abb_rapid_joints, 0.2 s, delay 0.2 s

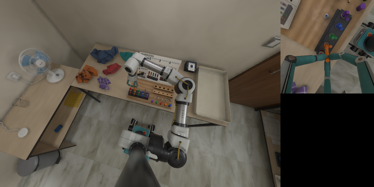R joints 110 0 -91 78 -76 92 76, 465 185 207, 0 0 -100, -100 -3 0, 4, tips 0 -8 198, 7 5 198, -8 5 199. Torso joints 279. Base. Camera 116 14 997, 34 11 -93, 29 -96 0
MoveAbsJ [109.9,-0.1,-91.3,78.0,-75.9,91.7,76.2], vmax, fine, tool0;
g_MoveTo 4.1;
Set_thumb [0.0,-8.0,197.6];
Set_index [6.8,4.6,198.0];
Set_middle [-7.8,4.9,198.5];
Set_torso [278.9];
Set_base [0.0,0.0,0.0];

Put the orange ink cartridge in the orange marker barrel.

MoveAbsJ [109.3,-0.3,-91.7,78.0,-76.5,91.1,76.2], vmax, fine, tool0;
g_MoveTo 35.2;
Set_thumb [0.0,15.9,187.5];
Set_index [-23.7,-13.4,181.6];
Set_middle [24.6,-16.1,180.1];
Set_base [0.0,0.2,0.0];
